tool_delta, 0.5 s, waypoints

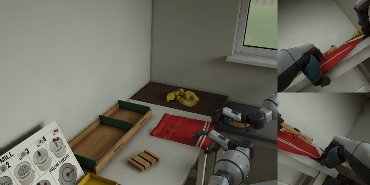R 481 940 1682, -61 71 37, -60 -71 37, 0, tips 22 47 154, 30 63 155, 5 64 155. L 366 968 1469, -59 71 38, 59 71 -38, 73, tips 21 -11 153, 30 -104 155, 6 -105 154. Base. Camera 1803, 1 41 91, 100 -1 0

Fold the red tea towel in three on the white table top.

R500500500t501520493i499488495m501494497 L500484487500500500499t500499500i500499500m500501500 B500500500
